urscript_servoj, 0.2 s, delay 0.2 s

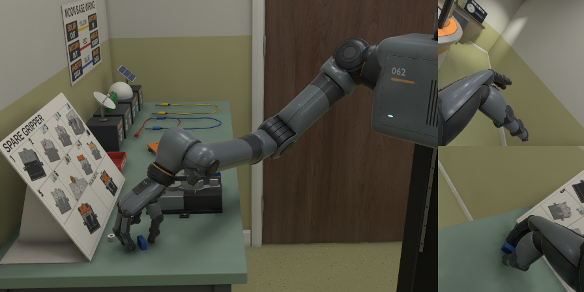R joints 38 26 -17 73 15 -71 33, 727 -298 839, 0 0 -100, 97 -24 0, 28, tips 17 24 124, 26 69 125, 6 69 125, -13 40 66. L joints -31 44 44 144 -116 43 -90, 446 285 1121, 71 -68 -21, -69 -73 3, 96, tips 17 13 122, 29 -106 123, 6 -107 125, -18 -107 121. Torso joints 605. Camera 1203 530 1396, -61 -72 -34, -76 65 -2
servoj([0.6573, 0.4619, -0.2943, 1.2712, 0.2677, -1.2337, 0.5836]) # right
rq_move(180) # right
set_thumb([0.017, 0.024, 0.124]) # right
set_index([0.026, 0.069, 0.125]) # right
set_middle([0.006, 0.069, 0.125]) # right
set_ring([-0.013, 0.040, 0.066]) # right
servoj([-0.5446, 0.7652, 0.7745, 2.5094, -2.0271, 0.7520, -1.5736]) # left
rq_move(0) # left
set_thumb([0.017, 0.013, 0.122]) # left
set_index([0.029, -0.106, 0.123]) # left
set_middle([0.006, -0.107, 0.125]) # left
set_ring([-0.018, -0.107, 0.121]) # left
set_torso([0.605])

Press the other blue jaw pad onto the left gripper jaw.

rq_move(217) # right
set_thumb([0.017, 0.031, 0.124]) # right
set_index([0.025, 0.061, 0.125]) # right
set_middle([0.006, 0.060, 0.124]) # right
